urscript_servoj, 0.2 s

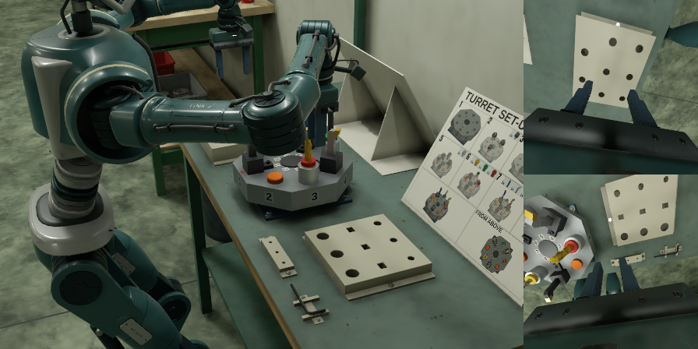R joints 100 50 -87 107 100 -98 59, 437 -212 238, 0 0 -100, -1 -100 0, 29. L joints 94 66 -83 108 95 -99 -48, 425 320 212, 0 0 -100, -100 1 0, 61. Torso joints 403. Base. Camera -49 -1307 798, 28 84 -47, 94 -34 -4
servoj([1.7538, 0.8693, -1.5197, 1.8639, 1.7386, -1.7139, 1.0223]) # right
rq_move(189) # right
servoj([1.6392, 1.1555, -1.4556, 1.8856, 1.6549, -1.7300, -0.8436]) # left
rq_move(114) # left
set_torso([0.403])
set_base([0.000, 0.000, 0.0000])

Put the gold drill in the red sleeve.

servoj([1.7139, 1.0052, -1.5244, 1.9200, 1.6994, -1.7020, 0.9376]) # right
servoj([1.6390, 1.1554, -1.4561, 1.8850, 1.6541, -1.7299, -0.8442]) # left
set_base([0.000, 0.000, 0.0001])
